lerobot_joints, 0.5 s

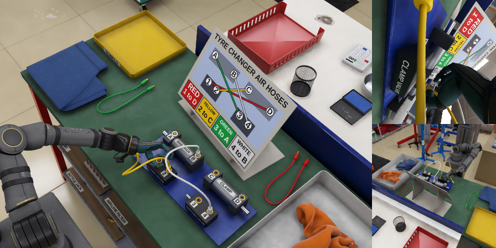R joints 98 -65 114 112 -47 29 50, 519 11 80, 11 -95 -28, 99 11 1, 14, tips 14 21 90, 14 58 92, 5 36 62. Torso joints 532. Base. Camera 36 -594 1315, 41 45 -80, 77 -64 4
{"j1.pos": 98.0, "j2.pos": -65.1, "j3.pos": 113.9, "j4.pos": 111.8, "j5.pos": -47.2, "j6.pos": 28.9, "j7.pos": 50.1, "grip.pos": 17, "thumb_x.pos": 14.4, "thumb_y.pos": 21.0, "thumb_z.pos": 90.1, "index_x.pos": 14.3, "index_y.pos": 58.2, "index_z.pos": 91.7, "middle_x.pos": 5.3, "middle_y.pos": 36.4, "middle_z.pos": 62.2, "t1.pos": 532.0, "forward.pos": 0.0, "left.pos": 0.0, "turn_left.pos": 0.0}

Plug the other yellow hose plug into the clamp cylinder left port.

{"j1.pos": 100.6, "j2.pos": -57.4, "j3.pos": 120.3, "j4.pos": 96.8, "j5.pos": -37.6, "j6.pos": 50.0, "j7.pos": 37.2, "grip.pos": 17, "thumb_x.pos": 14.4, "thumb_y.pos": 20.9, "thumb_z.pos": 90.0, "index_x.pos": 14.2, "index_y.pos": 57.8, "index_z.pos": 91.5, "middle_x.pos": 5.3, "middle_y.pos": 36.4, "middle_z.pos": 61.7, "t1.pos": 532.0, "forward.pos": 0.0, "left.pos": 0.1, "turn_left.pos": 0.0}
